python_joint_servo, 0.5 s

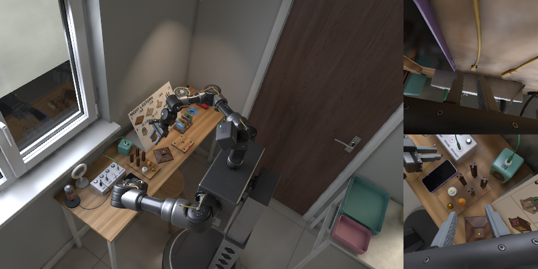R joints 80 41 -87 99 -63 -7 85, 576 -200 205, 22 36 -91, 86 -51 0, 50. L joints 75 9 -137 84 -7 -52 -44, 615 72 29, 74 -17 -65, 22 98 0, 24. Torso joints 791. Base. Camera -43 867 1744, 19 -63 -76, -88 -46 15
right.servo_j([1.396, 0.724, -1.511, 1.730, -1.094, -0.117, 1.483])
right.gripper.move(0.050)
left.servo_j([1.316, 0.150, -2.393, 1.470, -0.130, -0.912, -0.763])
left.gripper.move(0.024)
torso.move(0.791)
base.move(0.000, 0.000, 0.000)

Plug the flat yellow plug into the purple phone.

right.servo_j([1.393, 0.723, -1.512, 1.729, -1.091, -0.120, 1.480])
left.servo_j([1.259, 0.182, -2.334, 1.444, -0.083, -0.921, -0.864])
torso.move(0.793)
